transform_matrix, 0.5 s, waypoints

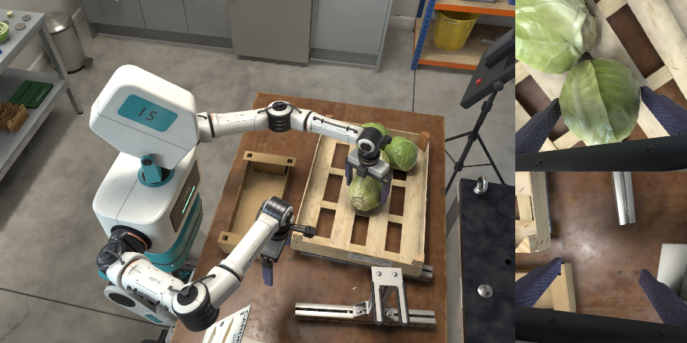R 432 -68 945, 0 0 -100, -13 -99 0, 128. L 651 320 851, 10 1 -99, 89 -44 8, 128. Base. Camera 593 -701 2170, -19 60 -78, 96 27 -4
right matrix: 0.992 -0.129 -0.003 0.432 -0.129 -0.992 0.000 -0.068 -0.003 0.001 -1.000 0.945; gripper: 0.128
left matrix: 0.441 0.892 0.100 0.651 0.896 -0.445 0.014 0.320 0.057 0.083 -0.995 0.851; gripper: 0.128
base: 0.000 0.000 0.000

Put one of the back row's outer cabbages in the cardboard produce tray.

right matrix: 0.992 -0.129 -0.004 0.432 -0.129 -0.992 0.000 -0.067 -0.004 0.001 -1.000 0.945
left matrix: 0.442 0.891 0.101 0.653 0.895 -0.445 0.013 0.320 0.057 0.084 -0.995 0.832; gripper: 0.127
base: -0.001 0.000 0.000
